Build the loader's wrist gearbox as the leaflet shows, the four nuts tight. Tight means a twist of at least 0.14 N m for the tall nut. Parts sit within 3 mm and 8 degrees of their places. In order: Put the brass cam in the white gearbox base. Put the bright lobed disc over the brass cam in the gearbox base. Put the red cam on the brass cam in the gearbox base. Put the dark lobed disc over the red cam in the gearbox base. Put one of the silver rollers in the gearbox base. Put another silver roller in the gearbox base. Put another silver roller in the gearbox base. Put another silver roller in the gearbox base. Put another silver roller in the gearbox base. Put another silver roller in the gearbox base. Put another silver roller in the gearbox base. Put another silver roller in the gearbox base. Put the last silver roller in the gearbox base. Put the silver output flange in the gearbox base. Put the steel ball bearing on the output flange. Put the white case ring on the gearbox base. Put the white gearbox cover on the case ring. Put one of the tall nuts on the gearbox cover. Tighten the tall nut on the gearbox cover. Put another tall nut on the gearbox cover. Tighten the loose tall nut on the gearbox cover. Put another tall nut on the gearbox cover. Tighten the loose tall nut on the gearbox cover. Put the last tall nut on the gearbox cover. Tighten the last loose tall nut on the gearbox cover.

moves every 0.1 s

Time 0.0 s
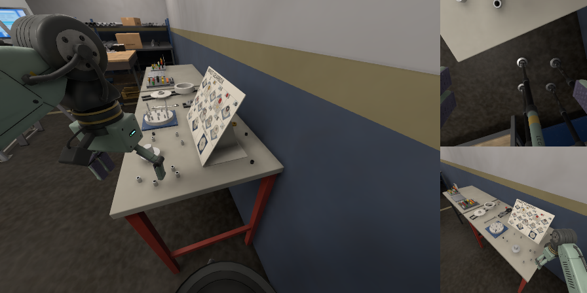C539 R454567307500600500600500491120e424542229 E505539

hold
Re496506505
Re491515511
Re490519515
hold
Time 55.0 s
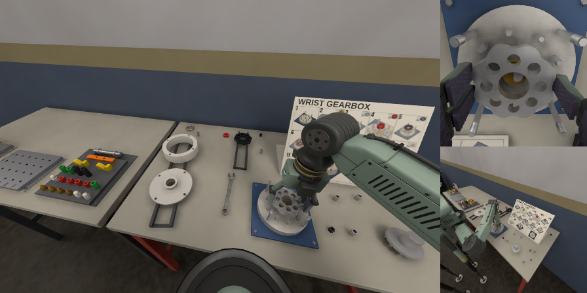C542 R553603305500600500402500519084e592557225 E512542

R498505500500498499500
R498505499
R499505499
R500505499
R500505500
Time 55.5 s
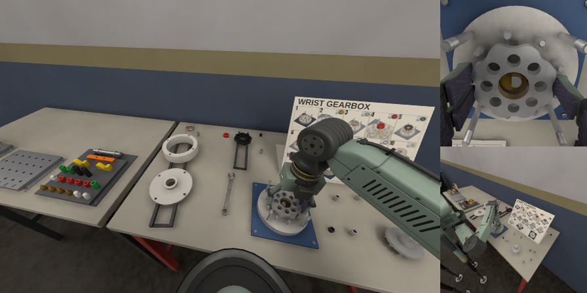C542 R553605305501600500402501518084e592558225 E512542

R500505500
R499506499500500501500
R500506499
R500507499e500503497
R500509499e500503497
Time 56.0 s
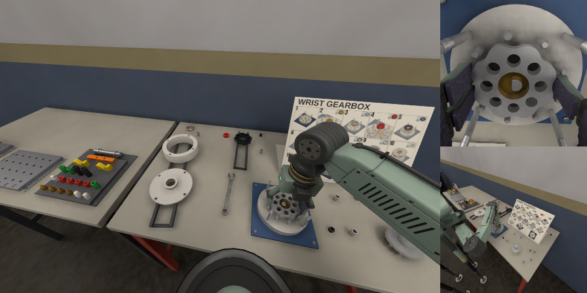C542 R553608305502600500401502517084e593559226 E512542

R500498500500500501500e500501499
Re501504500
hold
hold
hold
hold
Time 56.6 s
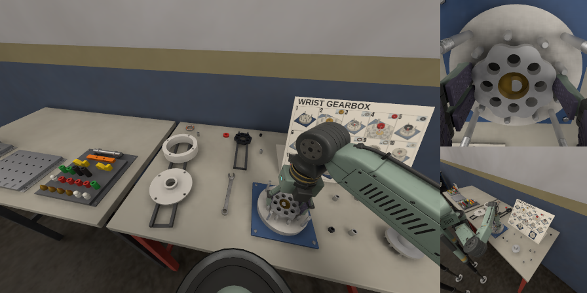C542 R553608305501600500401501517084e593560225 E512542

R500499499500500500500
R500500499500500501500
R499501499
hold
R499501498
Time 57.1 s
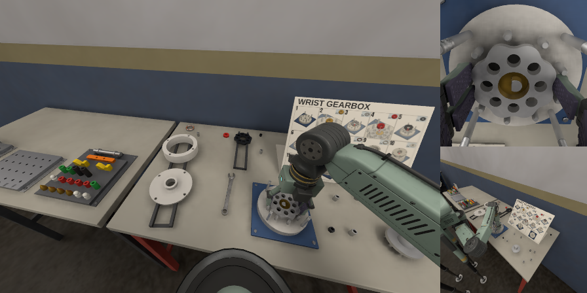C542 R553608305501600500401501517084e593560225 E512542

hold
hold
R499502499
R500504499
R500506499
R500506499
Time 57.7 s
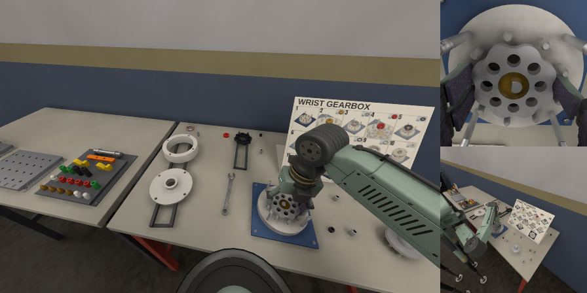C542 R553609305502600500401502517084e593561226 E512542

hold
hold
hold
hold
hold
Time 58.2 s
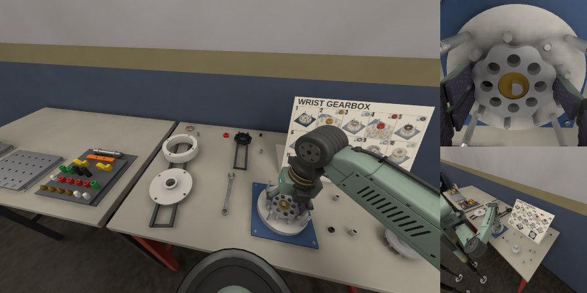C542 R553610305501600500401501517084e593561225 E512542

R499502499
hold
R499503498
hold
hold
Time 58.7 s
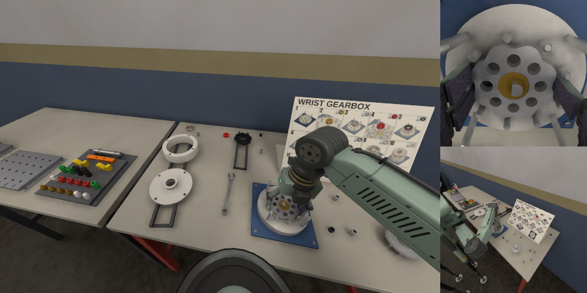C542 R553610305501600501401501516084e593562225 E512542

R500499500500500500500
hold
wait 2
R500500500500500500514
R500500500500500500503
R500499500
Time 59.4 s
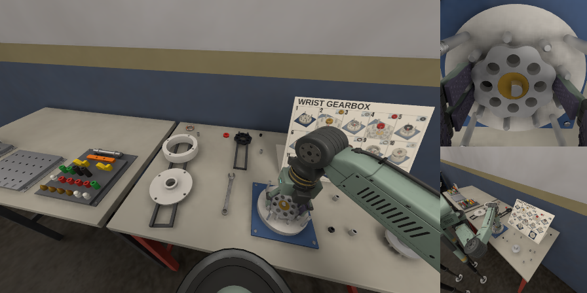C542 R553610305500600500401500516086e593562225 E512542

R501497499500501500500
R500490498
R499476498
R497462501499502499500e497477506
R495455509500505498500e495466515
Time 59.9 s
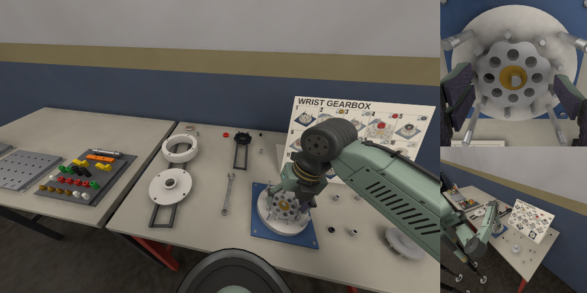C542 R552602305499600500402499518087e592559225 E512542

R491465521500509498500e496466526
R485481538499515499500e497467541
R479491550499520500500e494467556
R475498557500523500500e496483566
R475501561501525500500e494492569
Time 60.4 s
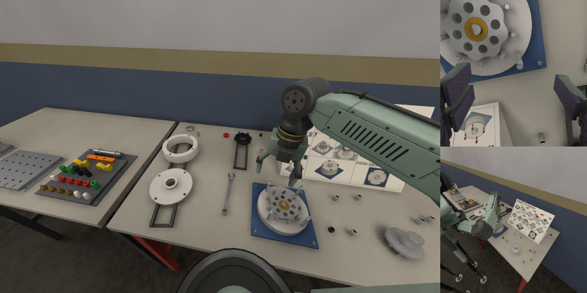C542 R546592322500600499408501540087e590544249 E512542

R476504561501526500500e493503569
R477506561501526500500e487502565
R476508563501526500500e482502563
R475510565501526500500e478509565
R474513566501525500500
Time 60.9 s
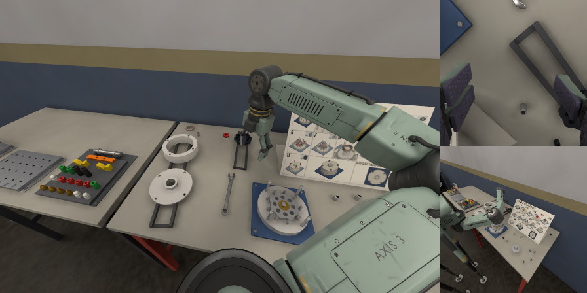C542 R532595356500600499439501579087e583545283 E512542

R475517567501525500500
R475516567502526499500
R475515563502526499500e460506550
R474515561501526500500e456506546
R476513556501524500500
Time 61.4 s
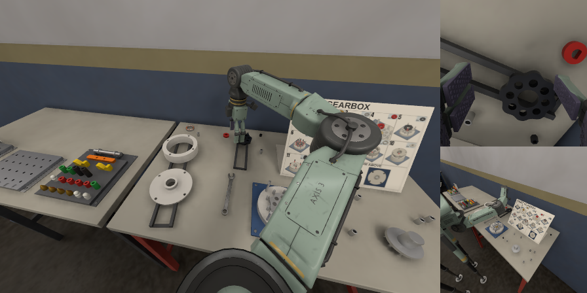C542 R519603389499600498480502598087e563550312 E512542

R480510547502520500500
R485506538502516499500
R492505523501510499500
R497503512501505500500
R500502505
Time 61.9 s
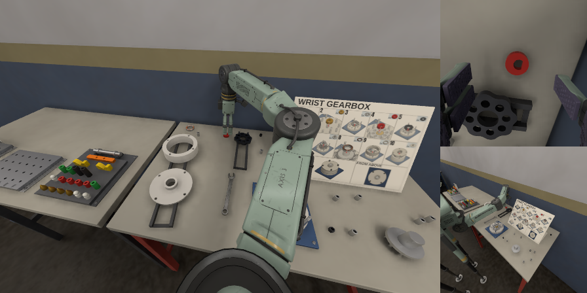C542 R512606405499600499504501600087e548554323 E512542

R500501502501501500500
hold
hold
R501501500500500500460
R500503500500500500460
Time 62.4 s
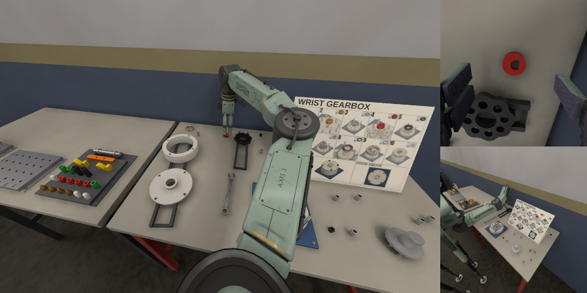C542 R512606406499600499504501600087e548554323 E512542

R499506500500500500460
R498508500501500500462
R498510500e501500501
R498512500
R498514500
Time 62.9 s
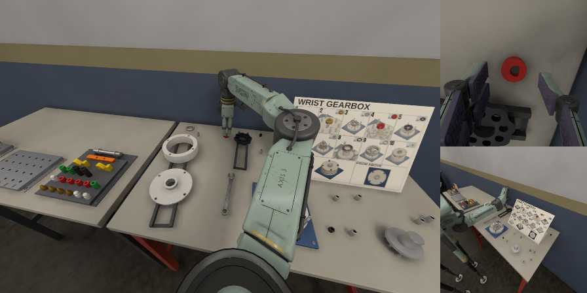C542 R511610406500600500504500600055e548555323 E512542

R499517500
R500515500
R501511500
R501506500
hold
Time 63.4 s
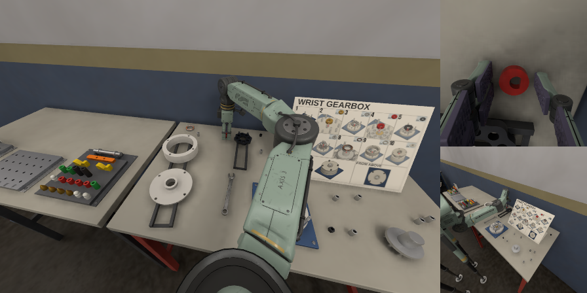C542 R511617406499600500504500600045e550559324 E512542

hold
R500501500500500499475
hold
hold
hold
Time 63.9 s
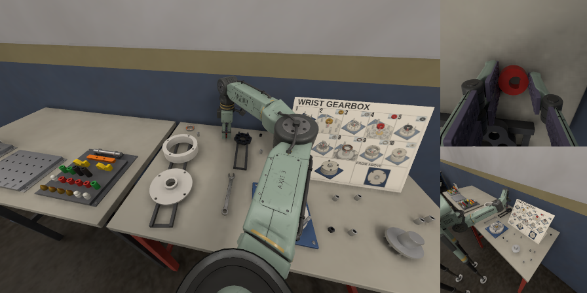C542 R511617406500600500504500600031e549559324 E512542

hold
hold
R500500500
R501498501
R501491499
R501481496500502500500
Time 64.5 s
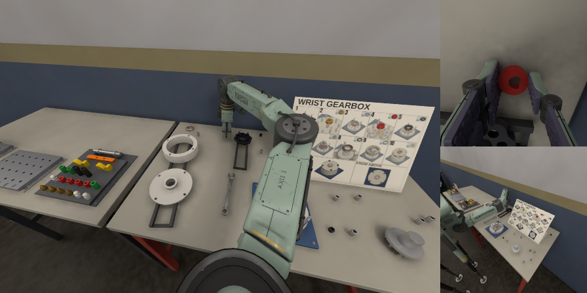C542 R511615406500600500505500600030e549558324 E512542

R503471487500506500500e507481490
R508463476500512501500e517474481
R515460462500517501500e528470470
R522462450499523500500e537476461
R525469442499526500500e541484457
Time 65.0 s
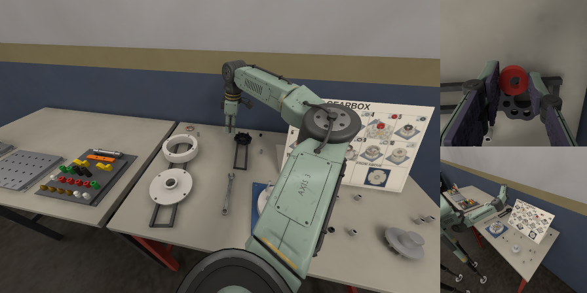C542 R516600394500600501523499597030e560546312 E512542

R525480441498527501500e540491455
R524490441498528501500e539501455
R525495441498528500500e536502452
R526498441499528500500e531497448
R526499440499528500500
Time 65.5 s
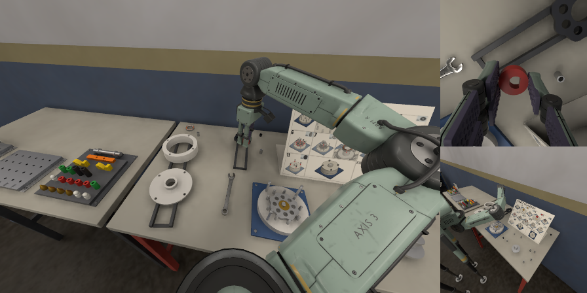C542 R530592361500600501570499571030e580543286 E512542

R525500437499528501500e527507442
R525501435498528501500e524511439
R526502435498528501500e518507433
R525501438498527500500e510500431
R524500439499527500500e504501429
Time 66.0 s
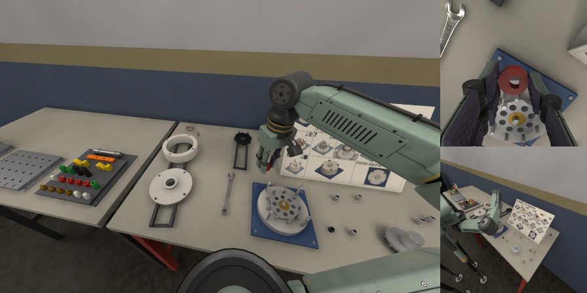C542 R542592332500600501594500534030e591545253 E512542

R522499442499526500500e498501431
R519502451499522500500e495503440
R513507465499515501500e494505458
R508514480499509501500e497508476
R505522491499504500500
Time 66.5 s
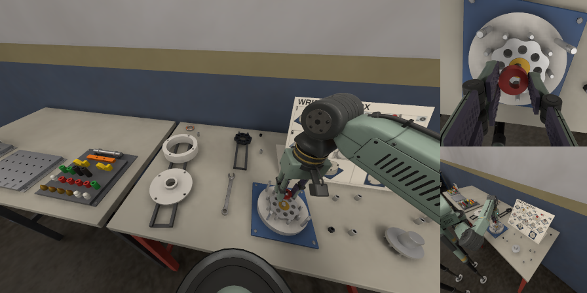C542 R551595307500600501600500497030e589548226 E512542

R502522497
R501517499
R501509499
R501503499
hold
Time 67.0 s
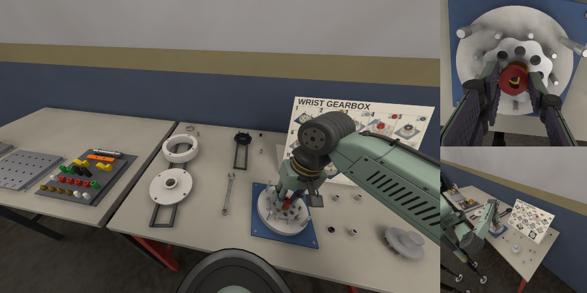C542 R552602306500600500600500496030e590552225 E512542

R500500500
hold
R500501500499500500500
R499503500498500500500
R499504500498500501500
R500504500
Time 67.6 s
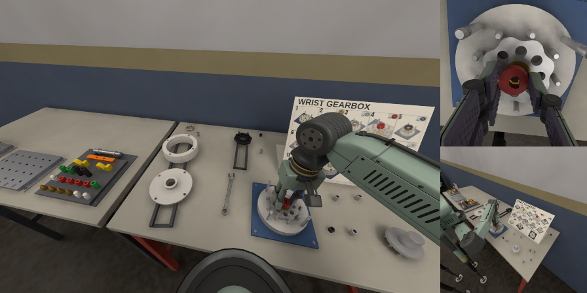C542 R552603306500600498600500496030e590551226 E512542

R501504501
R500504501
R500505501
R500506501
R500505501
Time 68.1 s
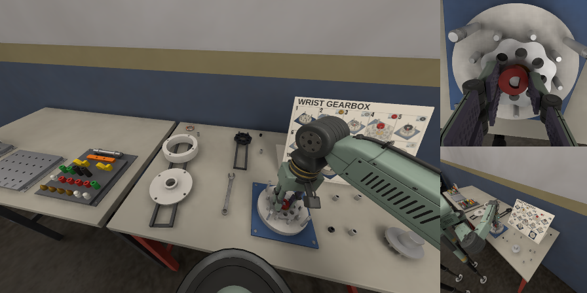C542 R552606306499600497600501496030e591553226 E512542

R500502501
hold
hold
R500500501500500500514
R500500501500500500509
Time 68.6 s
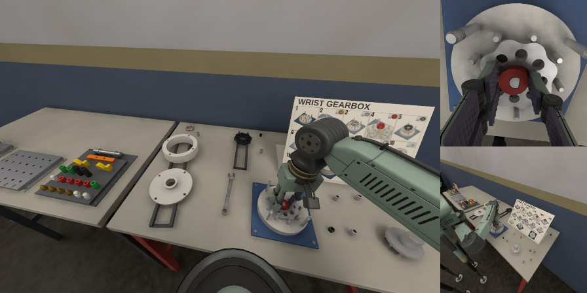C542 R552606306499600497600501496034e591553226 E512542

R500500501
hold
R500498500
R500494500
R500484500e496489499
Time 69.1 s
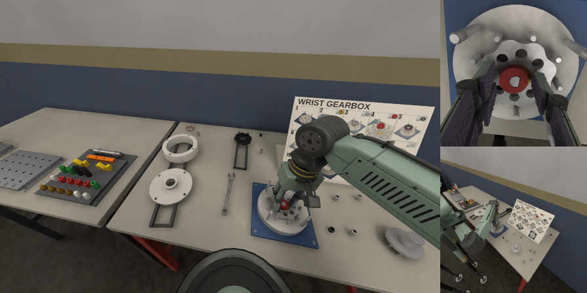C542 R552605306499600498600501496039e591553226 E512542

R499472500
R498467504500497500500
R497473511500493500500
R495482525500487500500
R491493540500480500500e505495548
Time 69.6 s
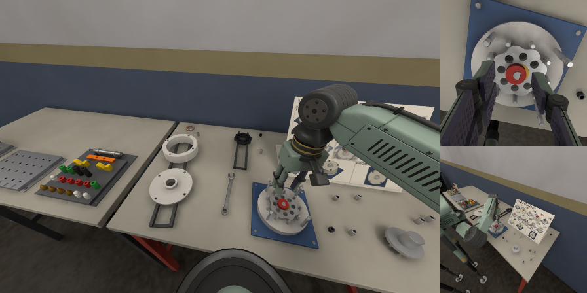C542 R550592313500600498600501510039e590547233 E512542

R487499552500473500500e505499562
R487501558500469500500e501503567
R487503561501468500500e497508567
R487505563501467500500e493510565
R487508562501467500500e489512562
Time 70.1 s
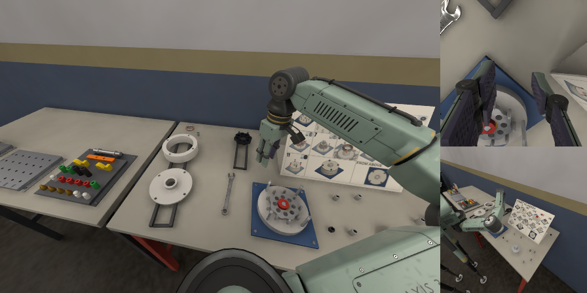C542 R544592340500600497583501555039e590548266 E512542

R486511563501466501500e486514560
R486514561502467501500e482515556
R486516564502467500500e478516554
R487516563502468500500e474515551
R488513562502468500500e471512547
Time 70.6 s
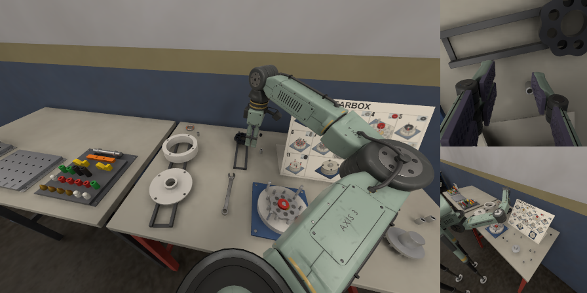C542 R536600376500600498533502594039e579556296 E512542

R488511558502470500500e469510543
R489508550502475500500e470508536
R492505536502482500500e477505524
R496503521502489500500
R500501509
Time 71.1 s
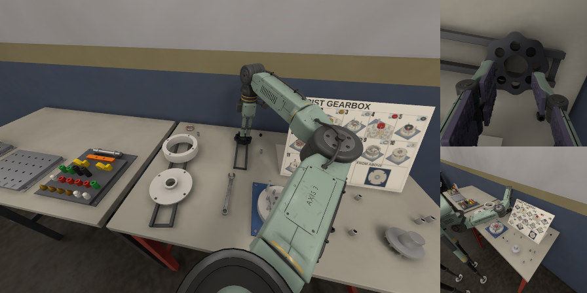C542 R532603395500600499499501600039e565559313 E512542

R501500503
R500500501501499500500
R500500500
hold
hold
R500500500500501500540
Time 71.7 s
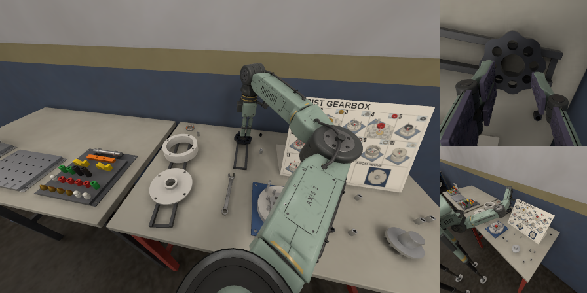C542 R532603395500600500498500600039e565559313 E512542

R500501500500501500540
R500503500500500500540
R500504500500500500540
R499506500500500500540
R499507500500500500540
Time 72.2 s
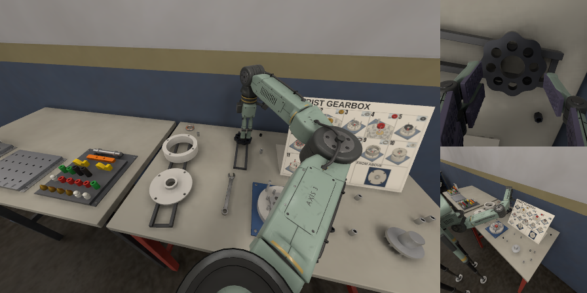C542 R532604395500600500499500600066e566560313 E512542

R499509500
R499510500
R499513499
R500513499
R500513500
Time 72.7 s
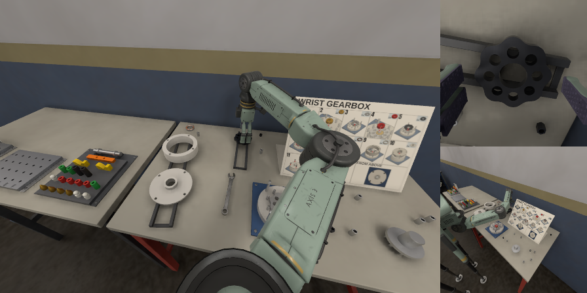C542 R532609395500600500499500600101e567563313 E512542

R500512500
R499509500
R500505500
R500502500
hold
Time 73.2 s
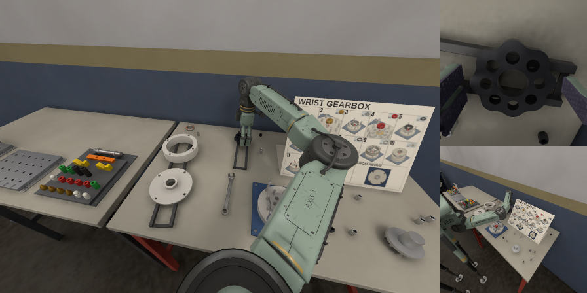C542 R532614395500600500499500600101e567566313 E512542

hold
R500500500
R500500500500500500474
hold
hold
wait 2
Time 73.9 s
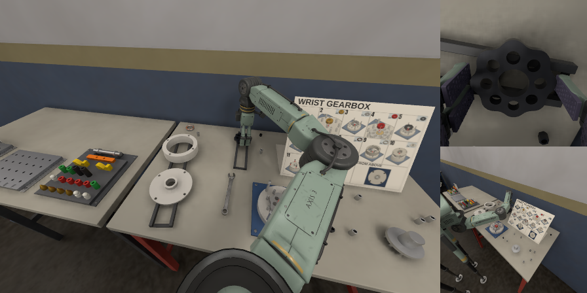C542 R532614395500600500499500600088e567566313 E512542

hold
hold
R500498500e500495499
R499494499
R500484497500499500500
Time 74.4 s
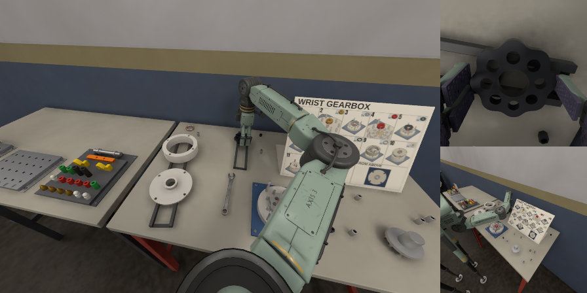C542 R532614395500600500499500600088e567564312 E512542

R501474492500497500500
R504466480500491500500
R506464468500486500500e517481477
R510466454500480500500e526483465
R512472445500475500500e528477456
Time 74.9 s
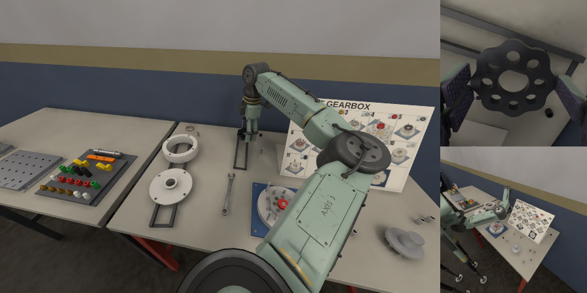C542 R533599385500600501485500599088e574557303 E512542

R513481439499473500500e530483450
R513489438498472500500e528494451
R514495438499472500500e526499449
R516499436499472500500e523496442
R517500436498472500500e521500440
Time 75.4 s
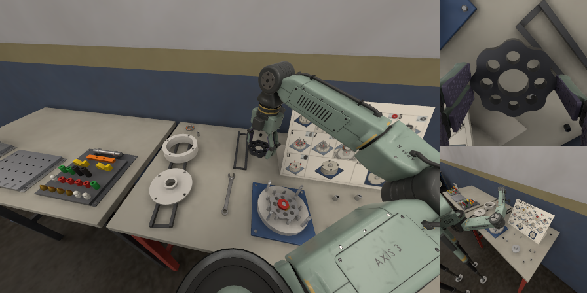C542 R541593351501600502436499577088e588552276 E512542

R517501436498472500500e516498436
R516502435498472501500e512501434
R513501436499473501500e505498432
R512500441499474500500e501501437
R512500448499476500500e496499441
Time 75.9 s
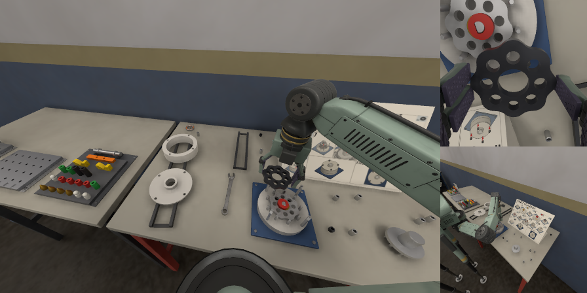C542 R548593319501600501408500539088e593553243 E512542

R509504460499481500500e496503454
R506510472499488500500e497508470
R503518486499494500500e501514485
R501522495e502513494
R501518499e502510498
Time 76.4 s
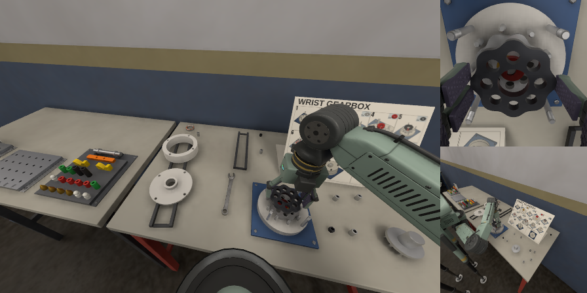C542 R551599306501600500402500520088e593558228 E512542

R501511499e501506498
R501504500500500500500e500501499
hold
hold
hold
hold
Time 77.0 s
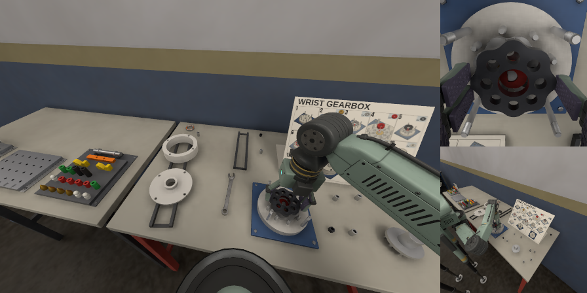C542 R552603306501600500402501520088e593559228 E512542

R500502500500501500500
R500504499
R500505499
R500504500
R500504501
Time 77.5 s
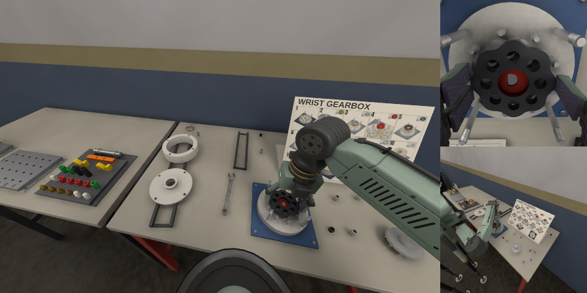C542 R552606306501600500402501521088e593560227 E512542

R500505500
R500506500
R500506500
hold
R500499500
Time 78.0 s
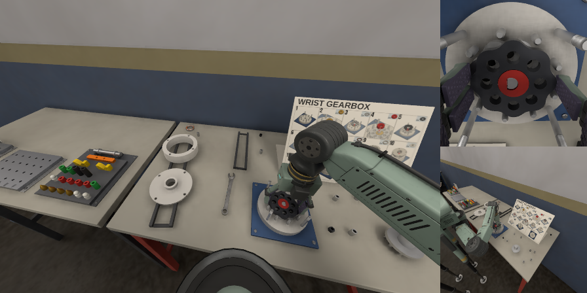C542 R552607306501600500402501521088e593561227 E512542

hold
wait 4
R500499501500500500514
R500499501500500500504
R500497501
R500494500
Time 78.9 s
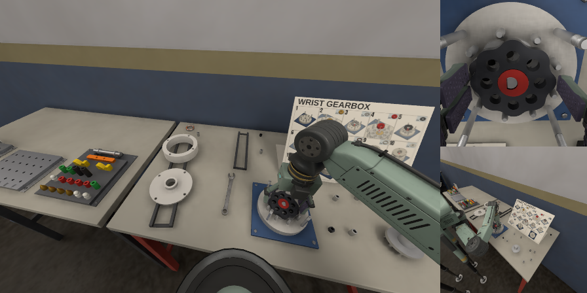C542 R552607306500600500402500521092e593561228 E512542

R501484500
R502471498
R502465497e496484499
R501467497e493477497
R500477499e492476495
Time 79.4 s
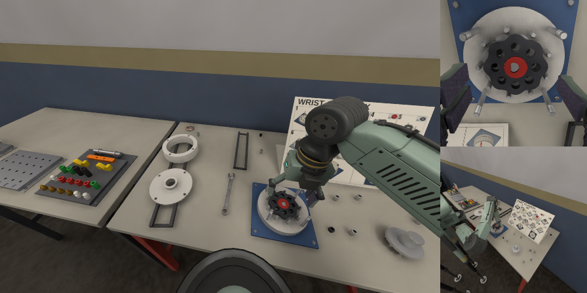C542 R552594305501600500402501521092e592555227 E512542

R499488501e493480494
Re495487496
hold
hold
hold
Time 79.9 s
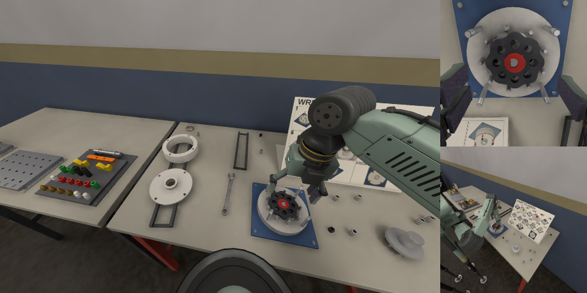C542 R552591305501600500402501521092e589549226 E512542

B496501502
B486505505
B475508509
B473509510
B483506507
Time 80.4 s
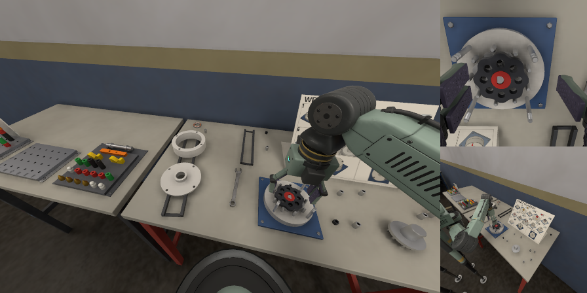C542 R552590306501600500402501521092e591549227 E512542

hold
hold
hold
hold
hold
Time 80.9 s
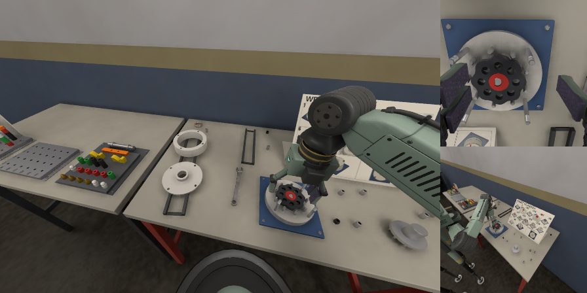C542 R552591306501600500402501521092e590549226 E512542

hold
R500495500500500500460
R501491500500501500460
R507490501500502500460
R516492503500505500460
